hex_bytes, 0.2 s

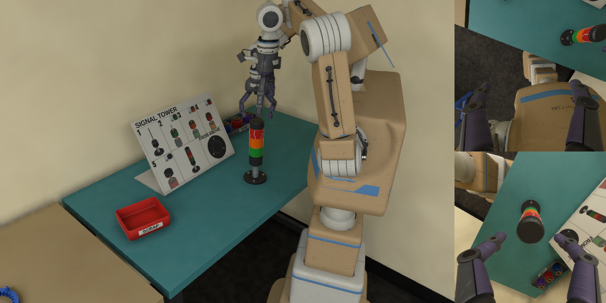R 105 584 1253, 1 100 0, -99 1 17, 80, tips 0 -48 146, 0 48 146. L 107 424 997, 0 100 0, 34 0 94, 126, tips 0 75 146, 0 -74 147. Base. Camera 871, -1 51 86, 100 1 0

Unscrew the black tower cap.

7F780C90A7EB80179F5D3800800800800800800800800800800800800000800800800800800800800800800
